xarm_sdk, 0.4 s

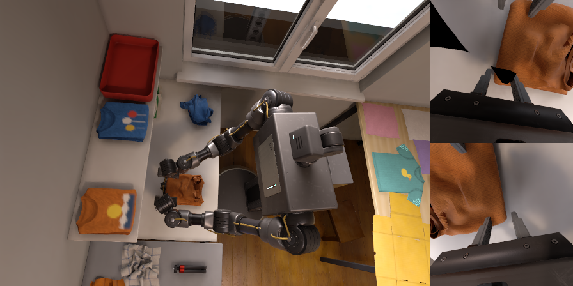R 524 -87 39, 0 -1 -100, 99 -11 0, 42. L 539 40 40, -2 -20 -98, -99 12 0, 42. Base. Camera 489 202 1434, -16 -32 -93, -99 8 14
right.set_servo_cartesian([524.0, -87.2, 39.1, -179.9, 0.8, 83.4])
right.set_gripper_position(327)
left.set_servo_cartesian([538.7, 40.5, 40.2, -179.9, -11.8, -97.0])
left.set_gripper_position(326)
base.move(0.0, 0.0, 0.0)

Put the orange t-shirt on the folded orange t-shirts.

right.set_servo_cartesian([524.0, -86.4, 29.2, -179.9, 0.8, 83.4])
left.set_servo_cartesian([538.6, 40.1, 30.1, -179.7, -11.8, -97.0])
